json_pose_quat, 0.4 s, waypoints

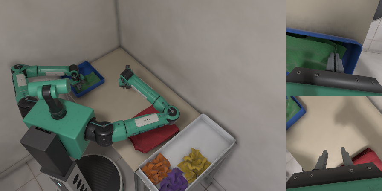R 540 -180 241, 30 17 -94, 51 -86 0, 39. L 542 259 39, 0 0 -100, -87 49 0, 3. Base. Camera -445 -671 1543, 58 22 -79, 35 -94 0
{"right": {"position": [0.540, -0.180, 0.241], "rotation": [0.045, -0.950, -0.258, -0.169], "gripper": 0.039}, "left": {"position": [0.542, 0.259, 0.039], "rotation": [0.000, -0.503, 0.864, -0.001], "gripper": 0.003}, "base": [0.000, 0.000, 0.000]}

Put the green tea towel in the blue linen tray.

{"left": {"position": [0.538, 0.268, 0.030], "gripper": 0.005}}
